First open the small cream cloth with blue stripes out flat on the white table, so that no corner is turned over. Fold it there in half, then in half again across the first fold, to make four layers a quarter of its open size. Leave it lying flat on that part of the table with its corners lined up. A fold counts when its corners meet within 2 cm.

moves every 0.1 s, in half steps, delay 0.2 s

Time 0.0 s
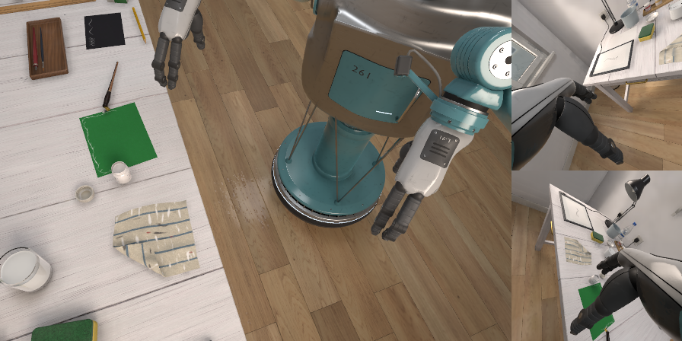C559 R476614378500600500457500410096t515488623i521606624m504606625e479567473 L560612308500600500542500591096t515512623i521394624m504394625e631598306

hold
R500506500 L500506500
R499520497e493526495 L499520497e498516493
R500536496e490550492 L497538497e497530486
R498550495503500499500e492558493 L498552495503500499500e498538482
R499552497e497554497 L499554497e501538481
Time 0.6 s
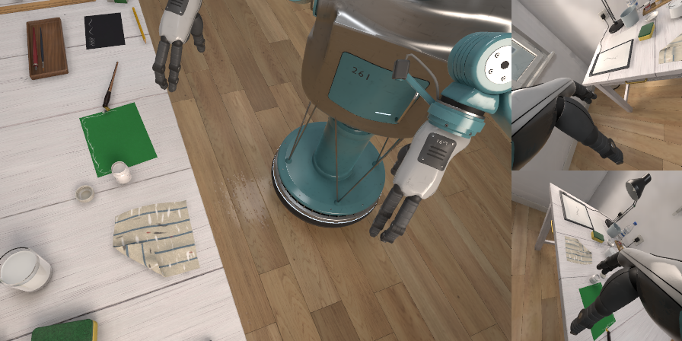C559 R476619378500600500457500410096t515488623i521606624m504606625e478573472 L560617308500600500542500591096t515512623i521394624m504394625e631602305

R500548500e503550499 L502548501e500536483
R500546500e506546500 L500544500e498534482
R500544500e508544501 L500542500e496530482
R501542503e510546502 L500542500e496530482
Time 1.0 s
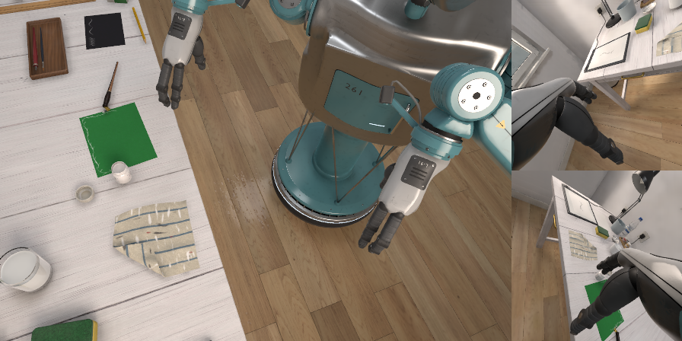C559 R476630377500600501457501410096t515488623i521606624m504606625e478583472 L560628308500600501542499591096t515512623i521394624m504394625e630610301

R501542503e511546504 L502542501e496530482
R501536503e513546505 L501536503e494528483
R501524503500500500500e513542505 L500522504498500499500e490520486
R501508503497500501500 L500506504e494506493
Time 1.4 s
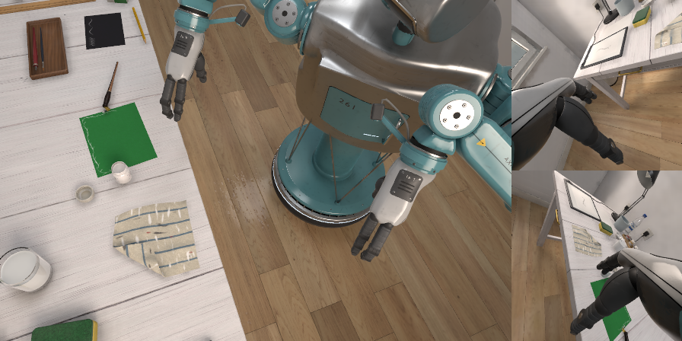C559 R476638378500600501457501410096t515488623i521606624m504606625e479591472 L560636308500600501542499591096t515512623i521394624m504394625e630615298

L501498503
R501498503500500500500
hold
hold
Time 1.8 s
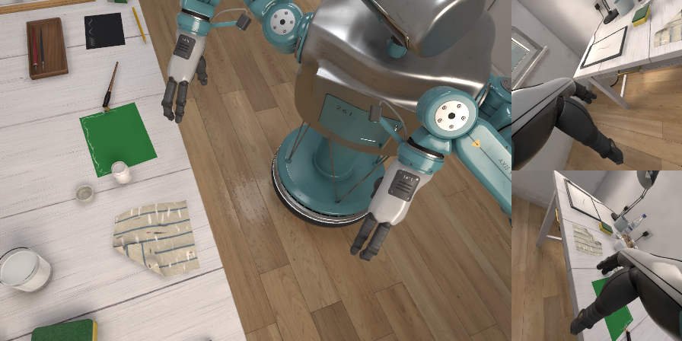C559 R476639379500600500457500410096t515488623i521606624m504606625e481596473 L560637309500600500542500591096t515512623i521394624m504394625e629617296

R498500493m500499500 L500500500499500502500
R496500482t500502501i500498501m500497500
R492500463t500506501i500496501m500498500
R489500449500502500500t500502501i500498501m500498500
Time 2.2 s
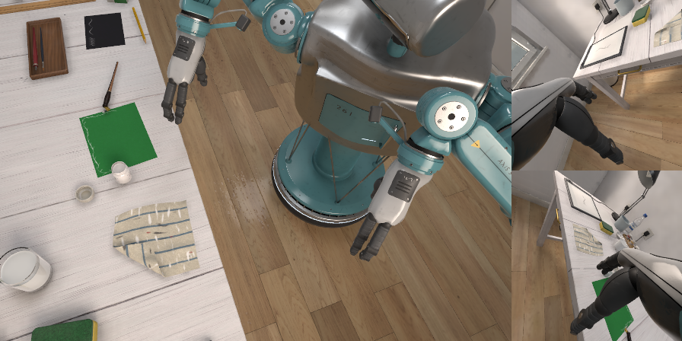C559 R476639376500600500457500410096t515488623i521605624m504605625e480595471 L560637308500600500542500591096t515512623i521394624m504394625e629617296

R486502435t500503501i500497501
R485502426t500509503i500493502m500495501
R484504417500502500500t500502500i500497500m500498500e477460417
R482506410t500505500i500495500m500493500e492446412
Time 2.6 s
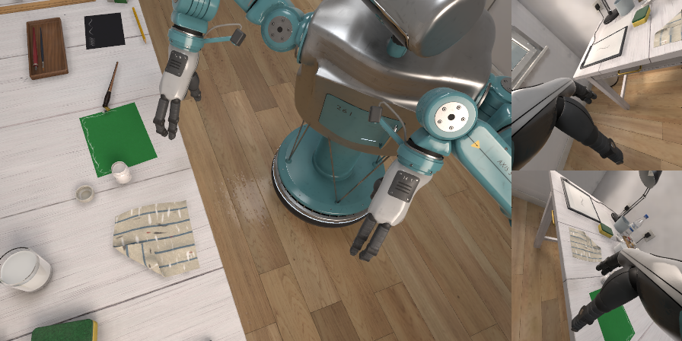C559 R473639364500600501457501410093t515494625i521601626m504603625e470592457 L560637308500600500542500591096t515512623i521394624m504394625e629617296

R480508405497502501500i500496500m500500499e499446406
R478508404t500509501m500496500
R477510406498502499500t500499499i500501499
R478514411498502499500t500503499i500497499m500492500
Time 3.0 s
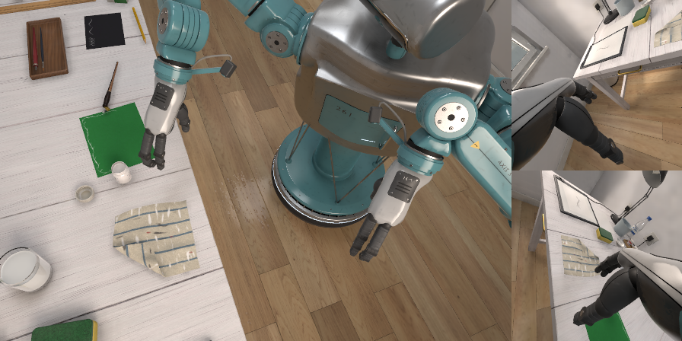C559 R469641344500600501455501411082t515499625i521594626m504599625e469581437 L560637308500600500542501591096t515512623i521394624m504394625e629617296

R480516416497502501500t500507499i500492499m500488500
R483514419497502501500t500511500i500489500m500488500e493508421
R483516425497502501500t500512500i500488500m500488500e483528430
R480520433497502501500t500511500i500488500m500488500e487530438
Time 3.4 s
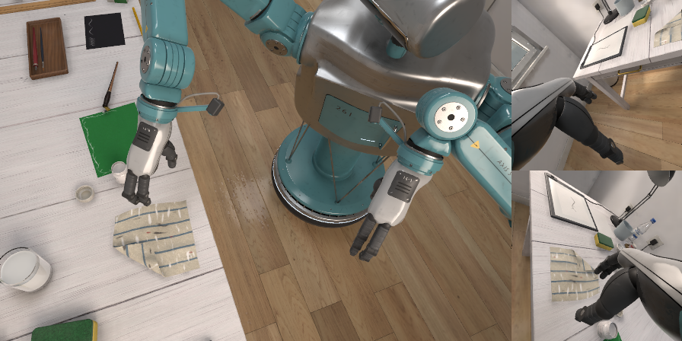C559 R465644328500600501454501411069t515505624i521589625m504589625e470578422 L560637308500600500542501591096t515512623i521394624m504394625e629617296

R482522438497502501500t500510500i500489500m500490500e494526442
R487520444t500505500i500496500m500498500e494526447
R488518451499502502500t500499500i500498500m500498500e493528455
R489518460t500502500i500495500m500495500e493530461
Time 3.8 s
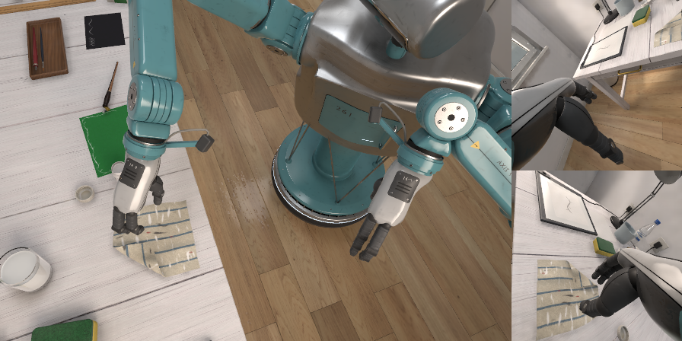C559 R461649312500600501452501412042t515518625i521575626m504575625e467585405 L560637308500600500542500591096t515512623i521394624m504394625e629617296

R490518469t500504500m500495500e495526473
R492516476i500494500m500495500e497520480
R495510483498502499500t500505500i500496500m500495500e496516488
R497506490t500505500e495512492
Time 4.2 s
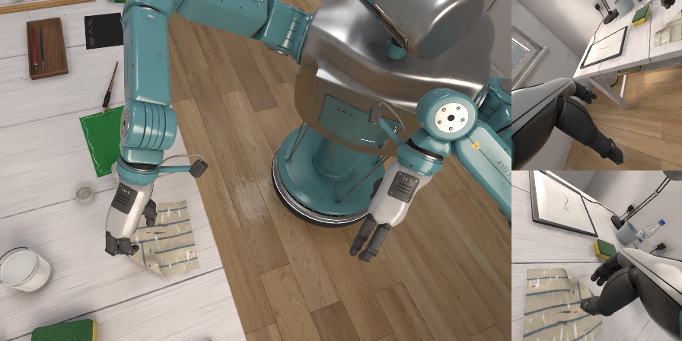C559 R459652305500600501452501412035t515521625i521570626m504571625e466591398 L560638308500600500542500591096t515512623i521394624m504394625e628618296

Rt500505500
Rt500507499i500495499m500498499
Rt500502500i500500499m499500500
Ri500501500m500501500
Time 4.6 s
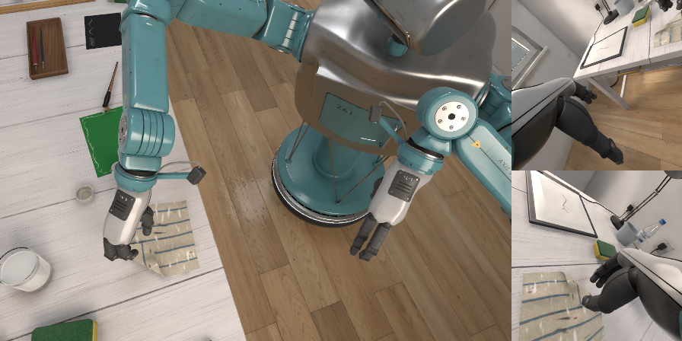C559 R458653304500600500451500413025t516526624i521566625m504567625e465592397 L560637309500600500542500591096t515512623i521394624m504394625e629617296

Rm500501500
R500502500
R499508497m500499500
R498514499i500499500
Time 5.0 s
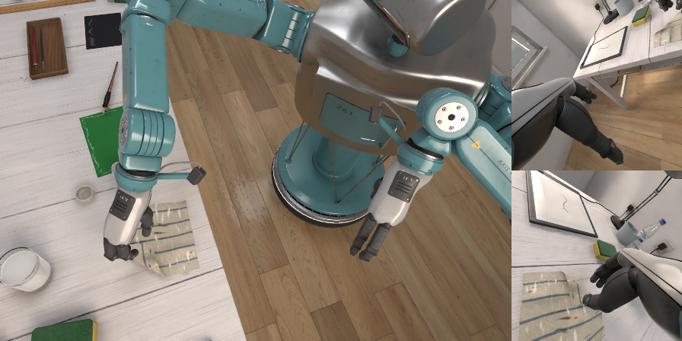C559 R458653304500600500451500413026t515527625i521568625m504568625e465592397 L560637308500600500542500591096t515512623i521394624m504394625e629617296

R498518499t500501500m500501500
R499522502m500499500
R499524502m500499500
R499524502i500499500
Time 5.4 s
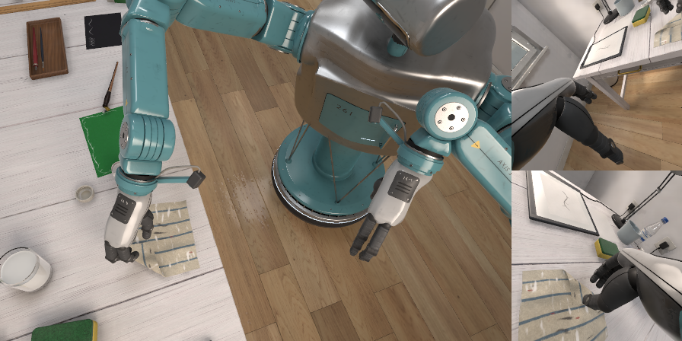C559 R458657304500600500451500413025t516527625i521567625m504568625e465594396 L560637308500600500542500591096t515512623i521394624m504394625e629617296

R499526502m500499500
R499524502
R499520502
R500514500
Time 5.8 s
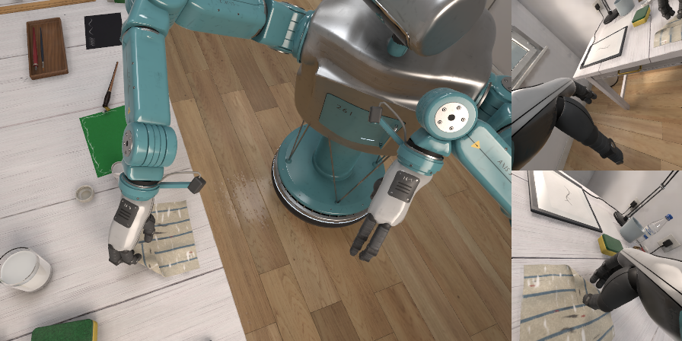C559 R458662304500600500451500413023t516528625i521566625m504566625e464595396 L560637308500600500542500591096t515512623i521394624m504394625e629617296

R500510500
hold
hold
hold
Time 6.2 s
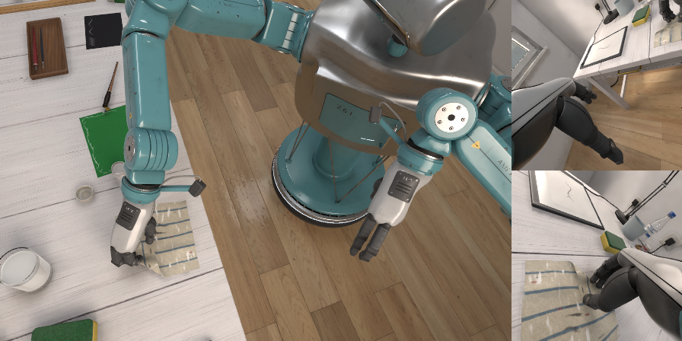C559 R458664304500600500451500413023t516528625i521566625m504566625e464596396 L560637308500600500542500591096t515512623i521394624m504394625e629617296

R501500498
R501502498
R499504497
R498504499
hold
R500502500
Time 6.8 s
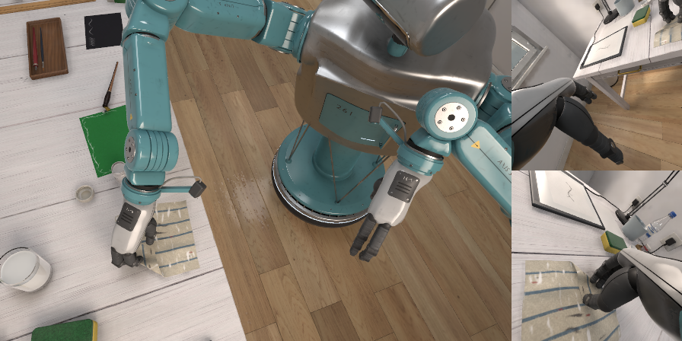C559 R458665304500600500451500413023t516528625i521566625m504566625e464596395 L560637308500600500542500591096t515512623i521394624m504394625e629617296

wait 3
R500502500
R498504499
hold
R500504500t499501500i500499500
hold
R500504500
